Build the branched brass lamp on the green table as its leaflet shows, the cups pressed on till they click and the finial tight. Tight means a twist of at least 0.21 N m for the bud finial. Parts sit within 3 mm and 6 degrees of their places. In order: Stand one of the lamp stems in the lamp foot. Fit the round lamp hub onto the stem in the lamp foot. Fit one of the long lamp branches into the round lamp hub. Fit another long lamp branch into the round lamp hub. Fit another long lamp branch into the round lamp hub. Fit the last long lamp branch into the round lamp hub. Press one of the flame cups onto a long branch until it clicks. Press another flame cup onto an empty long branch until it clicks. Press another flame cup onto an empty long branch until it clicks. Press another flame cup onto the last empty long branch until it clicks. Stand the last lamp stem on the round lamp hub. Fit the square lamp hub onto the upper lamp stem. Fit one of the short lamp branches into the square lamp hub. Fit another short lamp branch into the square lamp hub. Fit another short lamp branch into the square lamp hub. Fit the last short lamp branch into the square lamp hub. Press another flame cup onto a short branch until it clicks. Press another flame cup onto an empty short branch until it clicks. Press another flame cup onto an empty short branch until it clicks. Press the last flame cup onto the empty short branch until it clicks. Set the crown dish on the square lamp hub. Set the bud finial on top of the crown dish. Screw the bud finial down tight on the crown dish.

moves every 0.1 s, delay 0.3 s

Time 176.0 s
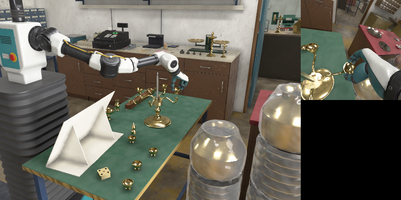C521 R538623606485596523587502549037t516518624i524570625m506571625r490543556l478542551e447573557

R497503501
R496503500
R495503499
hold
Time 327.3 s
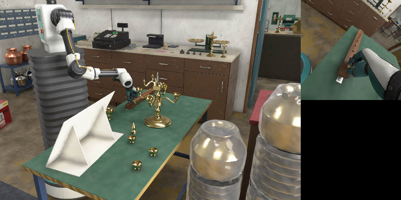C521 R462670679489599506545500589006t516537626i522561627m503554625r490538559l479538554e387597627

R500477501500498499500
R500472500500494500500
R502466501500489500500
R504461501500486500500
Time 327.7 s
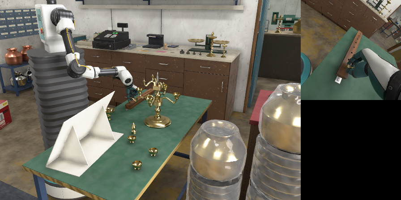C521 R462665679489599505544500590006t516536625i522561627m504554625r490538559l479538554e387595624

R504458501500485500500
R504458501500485500500
R505458501500485500500
R505457501500485500500
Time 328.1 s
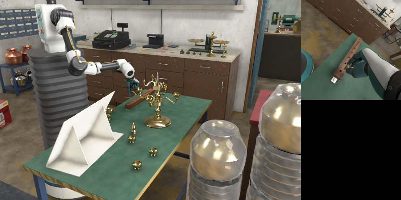C521 R463651678489599504531500595006t516536625i522561627m504554625r490538559l479538554e393589618

R505457501500485500500
R505458501500485499500
R505458501500485499500
R505458500500485500500
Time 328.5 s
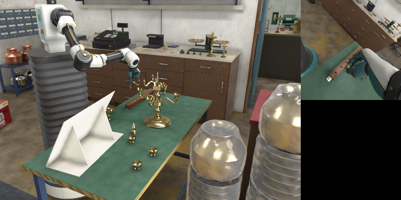C521 R465634678489599501509500600006t516536625i522561627m504554625r490538559l479538554e402579613

R504457501500485500500
R504458501500485500500
R504460501500486500500
R504462501500487500500
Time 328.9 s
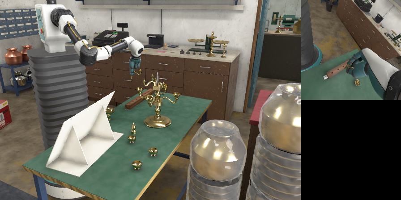C521 R467616678490600499487500599006t516536625i522561627m504553625r490538559l479538554e411572612

R504465501500488500500
R503473501500490500500
R501482500500493500500
R499490500
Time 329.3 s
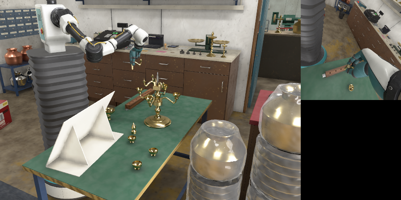C521 R469599678491600497466500594006t516536625i522561627m504553625r490538559l479538554e419568617

hold
hold
hold
hold
